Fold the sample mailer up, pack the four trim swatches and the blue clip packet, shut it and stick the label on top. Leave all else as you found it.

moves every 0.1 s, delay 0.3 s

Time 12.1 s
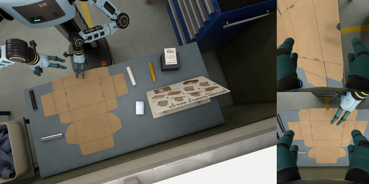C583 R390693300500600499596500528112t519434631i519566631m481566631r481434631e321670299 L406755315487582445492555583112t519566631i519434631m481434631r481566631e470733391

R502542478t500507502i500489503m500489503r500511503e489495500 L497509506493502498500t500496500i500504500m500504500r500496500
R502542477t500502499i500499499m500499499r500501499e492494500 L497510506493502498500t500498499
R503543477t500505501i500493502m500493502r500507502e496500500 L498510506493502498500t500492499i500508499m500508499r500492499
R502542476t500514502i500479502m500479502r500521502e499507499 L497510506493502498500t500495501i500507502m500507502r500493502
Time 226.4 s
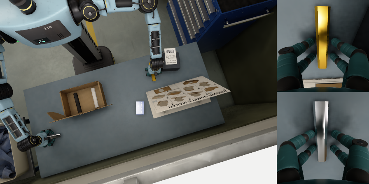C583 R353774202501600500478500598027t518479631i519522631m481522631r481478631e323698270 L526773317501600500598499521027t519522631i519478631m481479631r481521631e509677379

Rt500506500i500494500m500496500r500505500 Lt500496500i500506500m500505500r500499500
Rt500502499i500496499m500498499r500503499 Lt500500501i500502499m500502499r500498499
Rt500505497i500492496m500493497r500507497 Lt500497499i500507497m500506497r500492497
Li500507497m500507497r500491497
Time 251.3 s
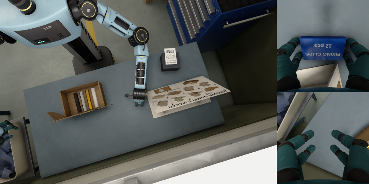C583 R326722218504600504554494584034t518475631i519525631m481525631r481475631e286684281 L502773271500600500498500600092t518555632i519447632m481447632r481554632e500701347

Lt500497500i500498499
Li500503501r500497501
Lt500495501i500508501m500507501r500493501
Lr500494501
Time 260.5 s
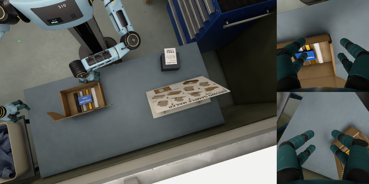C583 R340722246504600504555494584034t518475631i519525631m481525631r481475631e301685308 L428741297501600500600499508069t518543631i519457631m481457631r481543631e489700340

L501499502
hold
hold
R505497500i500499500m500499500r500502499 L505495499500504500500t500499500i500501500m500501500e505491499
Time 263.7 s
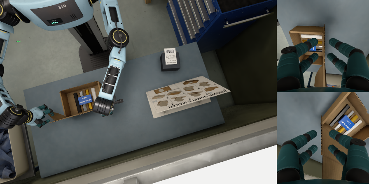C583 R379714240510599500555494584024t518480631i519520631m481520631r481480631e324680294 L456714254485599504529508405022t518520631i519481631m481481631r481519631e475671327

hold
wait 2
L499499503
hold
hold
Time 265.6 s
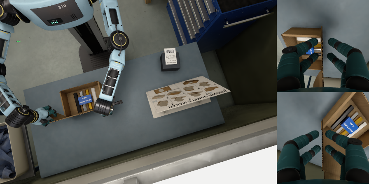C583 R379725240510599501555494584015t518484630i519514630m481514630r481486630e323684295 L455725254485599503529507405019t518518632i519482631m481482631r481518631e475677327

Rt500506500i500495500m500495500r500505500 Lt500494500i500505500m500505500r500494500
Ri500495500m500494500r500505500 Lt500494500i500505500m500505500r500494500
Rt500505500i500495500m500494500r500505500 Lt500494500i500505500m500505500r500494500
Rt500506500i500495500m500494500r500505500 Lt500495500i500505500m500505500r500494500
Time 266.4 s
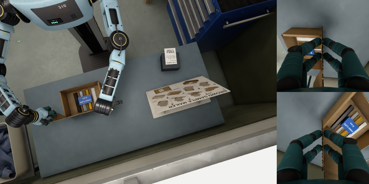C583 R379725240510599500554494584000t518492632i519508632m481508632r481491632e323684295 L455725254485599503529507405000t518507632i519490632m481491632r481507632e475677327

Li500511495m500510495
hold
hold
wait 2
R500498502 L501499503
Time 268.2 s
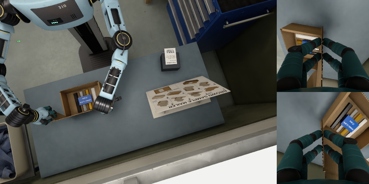C583 R379725240511599501562492578000t518492631i519507631m481507631r481493631e323685295 L455725256485599502547509412000t518506631i519491631m481491631r481506631e481679329

R504499504502512499500 L495498508502477500500
R504499504502512499500 L494499508502477500500
R504498504501511499500 L494499508502477500500
R503498504501511498500 L493498507502477500500
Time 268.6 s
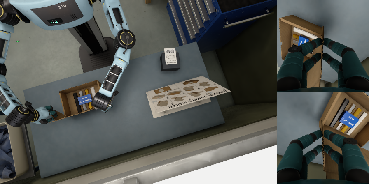C583 R380725241512599502572490569000t518492631i519507631m481507631r481493631e323685295 L453725259486599501568510427000t518506631i519492631m481491631r481505630e484680331

R503498504501511498500 L492498506501477501500
R503499504502512498500 L492498506501477501500
R503499504502512498500 L492499505501478501500
R504499504502512498500 L492499505502478501500
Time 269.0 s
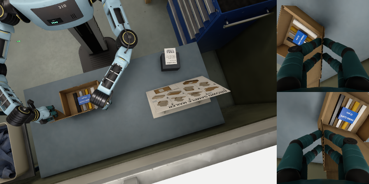C583 R382725242514599502580488559000t518493631i519507631m481507631r481492631e322686296 L451725260487599499585511448000t518506631i519492631m481491631r481506630e485682332

R504499504501511497500 L492499505501478501500
R504499504501511497500 L492499504501477501500
R504499504501511497500 L492499503501477501500
R504499504501511497500 L491499503501478501500e499500499
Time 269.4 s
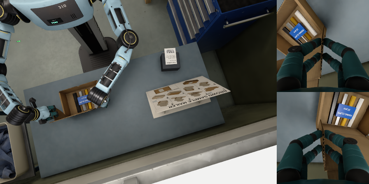C583 R383725243516599502587485547000t518493631i519507631m481507631r481492631e322687296 L448724262487599497595512471000t518506631i519492631m481491631r481506630e486683332

R504499504501511497500 L491499502500478501500
R504499504501511497500 L491499502499478501500
R504499504500511497500 L492499502499478501500
R504499504500510497500 L492499502499479501500
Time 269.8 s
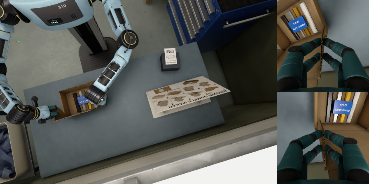C583 R384725244520598501592481535000t518493631i519507631m481507631r481492631e321688297 L445724262487599495599513497000t518506631i519492631m481491631r481506631e486684333

R504499504500509497500 L493499502499480501500
R504499504500508497500 L493499501499482501500
R504500503500507497500 L494499500499484501500
R503500503499507497500 L495499500499486501500
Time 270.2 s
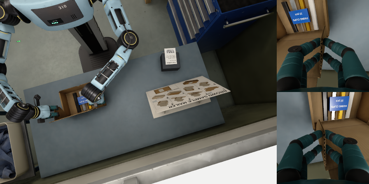C583 R385725244523597498595478523000t518493631i519507631m481507631r481492631e320689297 L442724262488599491597513521000t518506631i519492631m481491631r481506631e486685333

R503500503499506498500 L496499501498488501500
hold
R501499502500501499500 L499499501499496500500
hold
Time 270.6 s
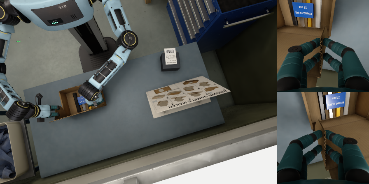C583 R386725245526597496596475515000t518493631i519508631m481507631r481492631e318690298 L440724262489599488591514539000t518506631i519492631m481492631r481507631e486686333

L500499501
hold
R501499502
R501500504499500499500 L500500503498500500500
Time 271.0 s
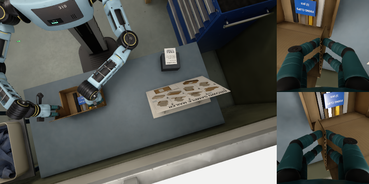C583 R386725245526596495596474513000t518493631i519508631m481507631r481492631e318690298 L440724261490599487589515543000t518506631i519492631m481492631r481507631e486686333

R500500506496500498500 L499501506495500500500
R498502510492501496500 L498502510491499499500
R496504515488501494500 L497504514487499499500
R495507518486500492500 L496506518484499498500
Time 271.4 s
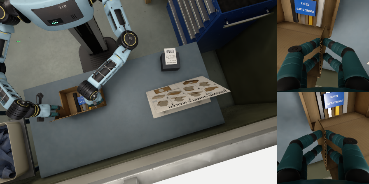C583 R386725245527596494596474513000t518493631i519508631m481507631r481492631e317691299 L440725262490598485589515543000t518506631i519492631m481492631r481507631e487686333

R495508520484500491500 L495508521482500498500
R495510521483499490500 L495511522481501497500
R494512521482497490500t500504499i500490495 L495513522481502497500
R494513520481496490500 L495515521480503497500
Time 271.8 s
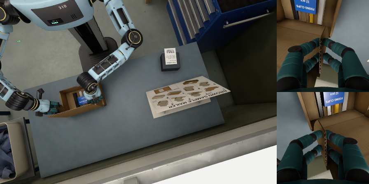C583 R385727250534592480594469517000t518493630i519508631m481507631r481492631e306693306 L438726266493595469589520541000t518506631i519491631m481491631r481507631e494690339

R494514519481495491500 L496516520480504497500
R494516518481495492500 L497517519480504496500
R495517517481496493500 L497519518480503495500
R495518516481497494500 L497520517481503494500
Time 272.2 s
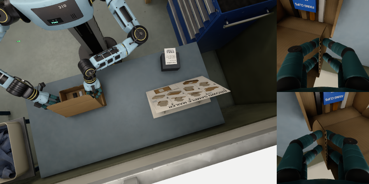C583 R383731256545581462589463527000t518493631i519508631m481507631r481492631e294691317 L437730273495585448591525533000t518506631i519491631m481491631r481506631e500695346

R495518516480497495500 L497521516481503493500
R496518515481497495500 L498521514482502493500
R499516514483496496500e492503519 L499520512483502494500i500511495m500511495r500494498
R503514513485496496500e497524525 L500518509485501495500
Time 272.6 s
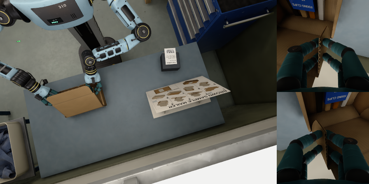C583 R381736260552567447585465538000t518492631i519508631m481507631r481492631e286688326 L435736278498572431594525524000t518506631i519491631m481491631r481506630e504701353

R502513510486497497500e503549540 L500517507487502495500
R498514507487499497500e508561552 L500516506488501495500
R495513505488500498500e514560557 L499515506489502495500
R494513504489500499500m500492496e518551554 L498514505490501496500
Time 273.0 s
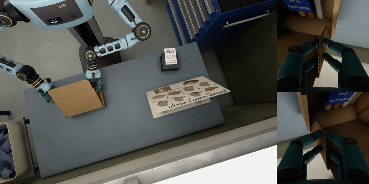C583 R381741264558554439581468549000t518492631i519508631m481506631r481490631e284693334 L435741281501558419596523518000t518506631i519491631m481492631r481507631e504705358

R495510503491501499500e518538543 L499512504492501496500
R496508503493501500500e514525531 L499510503494501497500
R498504502495501500500e509514518 L500507502
Re505507509
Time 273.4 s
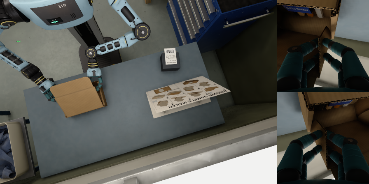C583 R380745265559544433580473553000t518492631i519508631m481506631r481491631e289710351 L434744283503548412597520514000t518506631i519491631m481493631r481508631e503708360

hold
hold
hold
hold
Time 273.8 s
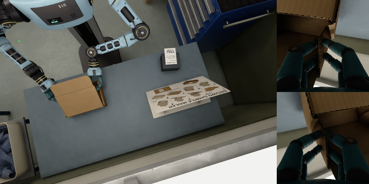C583 R379746266559542431581475553000t518492631i519508631m481507631r481492631e291714356 L434746283503545411597519513000t518506631i519491631m481493631r481508631e503709361

hold
R500499500
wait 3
Rt500504498i500492496m500492496r500507497 Lt500495498i500510496m500507497r500493498
Rt500501500i500497499m500497499r500503499 Lt500498499i500504498m500503499r500497499
Rt500499500i500501500m500501500r500499500 Lt500501500i500499500m500499500r500501500
Rt500497500i500503500m500503500r500497500 Lt500503500i500497500m500497500r500503500
Rt500495500i500505500m500505500r500495500 Lt500505500i500495500m500495500r500505500
Rt500492500i500508500m500509500r500492500 Lt500510500i500492500m500491500r500509500
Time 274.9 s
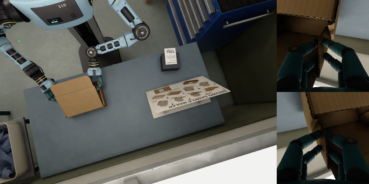C583 R379746265559542430581475553001t518492631i519508631m481508631r481491631e291714355 L434746283503545411597519513000t518506631i519490631m481491631r481508631e503709361

Rt500493500i500506500m500507500r500494500 L501501500t500510500i500495500m500494500r500507500
Rt500496500m500504500 Lt500506500
R500499502t500499500 L500499501t500501500
R498495508t500501500e498499507 L499493510i500501500r500500499
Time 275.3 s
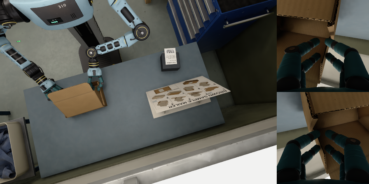C583 R379746265559541430581475553015t518484631i519515631m481515631r481484631e291714355 L434746283503546411597519513015t518515631i519484632m481485631r481516632e503709361

R494489515r500501500e496496517 L499486519r500499500
R485483521e492489527 L503481527502503497500
R475479522r500501500e488481532 L509479529504507494500t500499500
R464481513501500501500r500499500e483472526 L516482524507512491500m500501500r500499500
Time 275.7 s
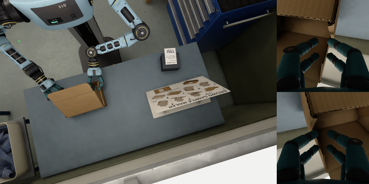C583 R378745267559542431581475553017t518484631i519516631m481516631r481483631e290713358 L434745285503546411597519513016t518516631i519484631m481484631r481517631e504709361

R458486501502500502500t500497500i500503500m500503500r500497500e480465514 L522486517509514489500i500501500
R463491488505501504500e481467493 L525489512510516488500
R473494479509501507500t500496500i500504500m500504500r500496500e484473474 L524489510511516488500t500499500r500499500
R485496475513502509500t500497500i500503500m500503500e489479460 L518485509511517488500m500501500
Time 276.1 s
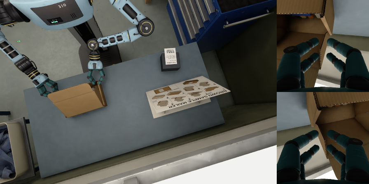C583 R368739272559543431581475553017t518484631i519517631m481516631r481483631e285705366 L438739293498551414599510503015t518516631i519484631m481484631r481516631e511702366

R493497474514502510500t500496500i500504500m500504500r500496500e492479451 L512479508511516488500i500501500
R498498476515502511500m500504500 L506474507511517488500t500496499i500507498m500505498r500494498
R499499477515502511500t500496500i500504500m500504500r500496500 L502471508511517488500t500499500i500501500m500501500r500499500
R498499477515502512500t500497500i500504500m500504500r500496500e502467445 L500470507511517488500t500496499i500506498m500505499r500494498
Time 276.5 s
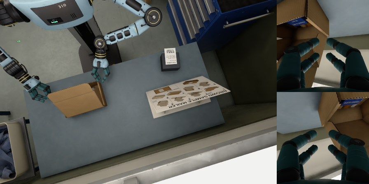C583 R361738264554556437584475549026t518479631i519521631m481520632r481479631e280697355 L444735297490563423599497485013t518515631i519485631m481485631r481515631e519690371

R495499476514503512500t500496500i500504500m500504500r500496500 L498469508511517488500t500499501i500499501m500501501r500500501
R495499476514503512500t500496500i500504500m500504500r500496500 L498469507511517488500t500498499i500504499m500502499r500497499
R499498477514503511500t500496500i500504500m500504500r500496500 L497468507511517488500t500500501i500499501m500500501r500500501
R505499478515501511500t500496500i500505500m500505499r500495500 L495469506511517488500e495472483
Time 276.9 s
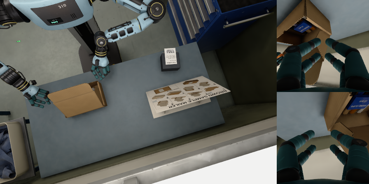C583 R361739257544572447588479543034t518475631i519525631m481525632r481475631e281687337 L445726299486573434593487465006t518512631i519489630m481489630r481511630e521681371

R508499478515501511500t500496500 L492471505511517487500i500499501m500498501r500501501
R510500478515501511500t500495500i500505500m500505500r500495500 L487474503511517487500t500499500m500501500r500500501
R511499478515502511500i500504500m500504500r500496500 L480478501511517488500i500501500m500501500r500499500
R511499479514502511500t500495500i500506500m500506500r500494500 L472483499511517488500m500502500
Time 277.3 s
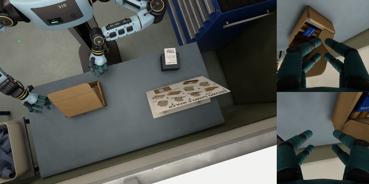C583 R360739249532585459591483538043t518470631i519529631m481530631r481471631e290699327 L443716301485583446582480447006t518512632i519489631m481488631r481511631e520672366

R511499479514502511500 L465487497510517488500t500499500m500501500
R511499480514502511500t500495500i500506500m500506500r500494500 L459491496510517488500t500499500i500501500m500501500r500499500
R512499480514502511500t500496500 L455494495510516488500t500495500i500505500m500505500r500495500
R512500480514502512500t500494500i500506500m500506500r500494500 L453495494511516488500t500494500i500505500
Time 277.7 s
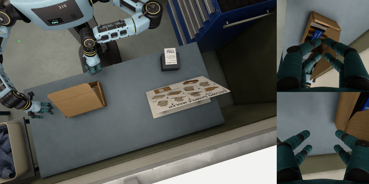C583 R363740242521594474594489533054t518465631i519535631m481535631r481465631e304704313 L436710301488591460567477429005t518511631i519490631m481489631r481511631e512666353

R512500480514502512500 L452495493511516488500i500505500m500505500r500495500
R510500483512502510500t500496500i500505500m500504500r500495500 L452494493510517488500t500497499i500504499m500503499r500496499
R508500488509501507500i500503500m500503500r500497500 L452495493510516489500t500493497i500510496m500509496r500491496
R505500494505501505500 L459495495508514491500t500492496i500512494m500510495r500489495
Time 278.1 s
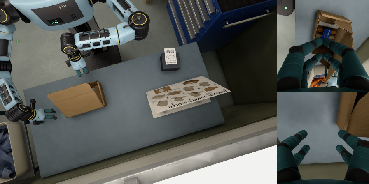C583 R367741235508599491595495530065t518459631i519540631m481540631r481460631e321701302 L421708299495596474549479415000t518506632i519493632m481493631r481507632e495662337

L469496497506511493500i500512494m500511495r500489495
L482497500503507496500
R501499501499500500500
hold
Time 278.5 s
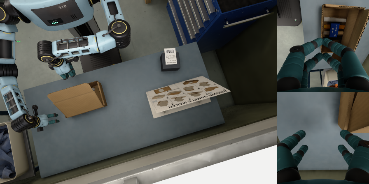C583 R369741232501600500596499529069t518457631i519543631m481543631r481457631e330697297 L407707296504599485532484407000t518505631i519494631m481494631r481506631e477659329

R501499501
L501500501
Le500497500
hold
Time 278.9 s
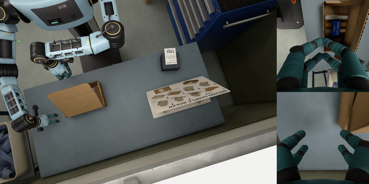C583 R369741232501600499596500529070t518457631i519543631m481543631r481457631e330697297 L405706296505599486529485405000t518505631i519494631m481494631r481506631e474659328

hold
hold
hold
hold
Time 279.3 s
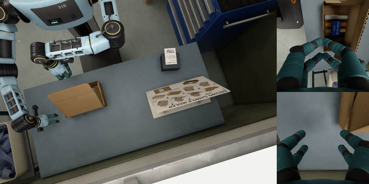C583 R369741232501600499596500529070t518457631i519543631m481543631r481457631e330696297 L405707296505599486529485405000t518505631i519494631m481494631r481506631e474658328

R501499502 L501499500
hold
L501500500
L501500501
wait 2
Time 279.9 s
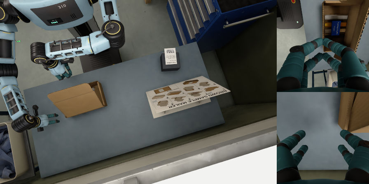C583 R369741232501600499596500529070t518457631i519543631m481543631r481457631e330697297 L405707296505599486529485405000t518505631i519494631m481494631r481506631e474658328

R503502498t500497500i500504500m500503500r500496500 L501497499502500501500
R507505494t500494500i500506500m500506500r500494500 L501495497505500501500
R511509488t500491500i500509500m500509500r500491500 L500492493509500503500
R515511484t500495500i500506500m500506500r500494500 L500491491512500503500
R516514484t500490500i500510500m500510500r500490500 L500490490514500504500
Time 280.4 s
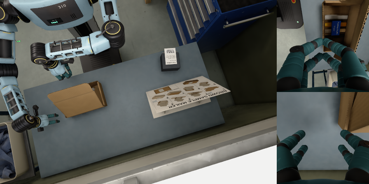C583 R369742231501600499596500529074t518455631i519545631m481545631r481455631e331696297 L405706295504599488529487405000t518505631i519494631m481494631r481506631e474658328

R518516485t500494500i500506500m500506500r500494500 L501490490514500504500
R519519490t500489500i500511500m500511500r500489500 L500490489514500505500
R519522495t500494500i500507500m500507500r500493500 L500491489514500505500
R518524501t500492500i500510500m500510500r500490500 L500493488514500505500
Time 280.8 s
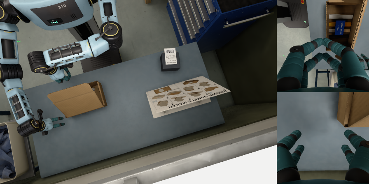C583 R374746225501600500596499529094t518445632i519554632m481554631r481446631e341693294 L405703292500600503529503404000t518505631i519494631m481494631r481506631e471659327

R516524505r500494500 L500496487514500504500
R512519509 L500498486514500504500
R507513510 L500500487514500504500
R503506509 L500506492510500503500
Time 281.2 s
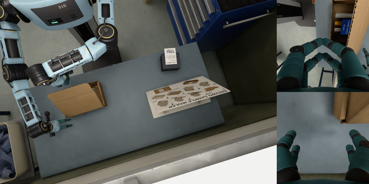C583 R380754224501600500596499529112t518436631i519565632m481565631r481435631e350692294 L404700288495598520529520406000t518505631i519494631m481494631r481506631e465661326

L500511497507500502500
L501514501
R501499503 L501514503502500501500
L500514507500500500500
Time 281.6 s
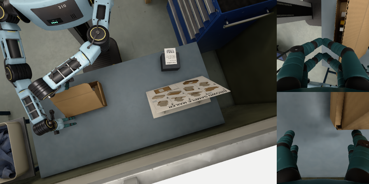C583 R382758226501600499596500529112t518435631i519566631m481566631r481434631e348695295 L404702284491594533528534410000t518505631i519494631m481494631r481506631e457663325

L498515513499500500500
L496515517497500499500e515507500
L495515519496500499500e516506500
L495518519495500499500e516505501
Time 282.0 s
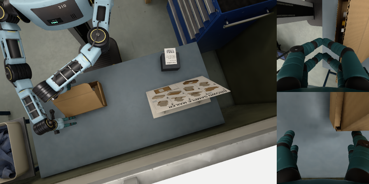C583 R382758226501600499596500529112t518435631i519566631m481566631r481434631e348696295 L404707286491593534527536411000t518505631i519494631m481494631r481506631e458666325

L496520519493500498500e517508501
L498524519491500498500e517508501
L498522517491500498500
L499517513
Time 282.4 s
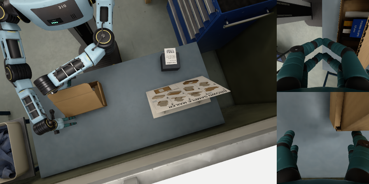C583 R382758226501600499596500529112t518435631i519566631m481566631r481434631e348696295 L402713291492595529528530409000t518505631i519494631m481494631r481506631e464668325

L500508508497500499500
hold
hold
hold
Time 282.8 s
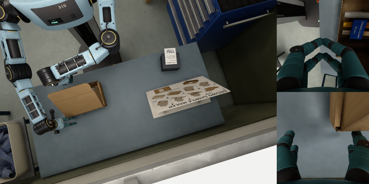C583 R382758226501600499596500529112t518435631i519566631m481566631r481434631e348696295 L401719295494598521529522407000t518505631i519494631m481494631r481506631e468670325

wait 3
R500498503
hold
hold
R500499502
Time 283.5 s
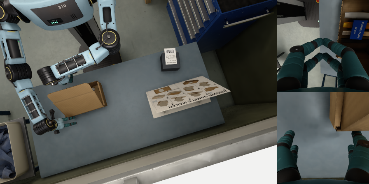C583 R382758226501600499596500529112t518435631i519566631m481566631r481434631e348696295 L401719296495598521529521407000t518505631i519494631m481494631r481506631e468670325

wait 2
L501491499501500501500
L501482498503500501500
L503471493505500502500
L504465489506500502500
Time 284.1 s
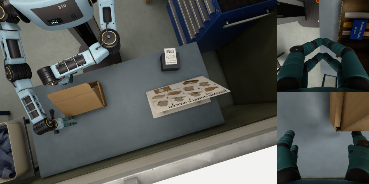C583 R382758226501600499596500529112t518435631i519566631m481566631r481434631e348696295 L401719296495598521529521407000t518505631i519494631m481494631r481506631e468670325

L507462479507500502500
L509463472507500502500
L509473470506500502500
L509484474504500501500
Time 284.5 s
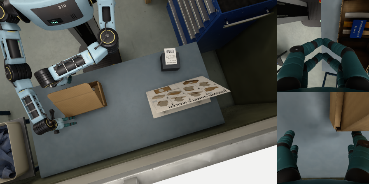C583 R382758226501600499596500529112t518435631i519566631m481566631r481434631e348696295 L402710293493596526528527408000t518505631i519494631m481494631r481506631e464666325

L506495483
L504502491
L502509501500500500500
L500513507
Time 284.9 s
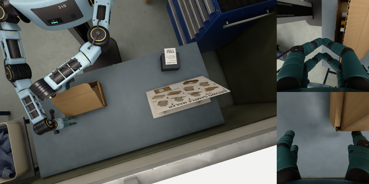C583 R382758226501600499596500529112t518435631i519566631m481566631r481434631e348696295 L405701283491594533528535410000t518505631i519494631m481494631r481506631e454662325

L499516511
L498517512e512507499
L498517513499500500500
L497516514498500500500
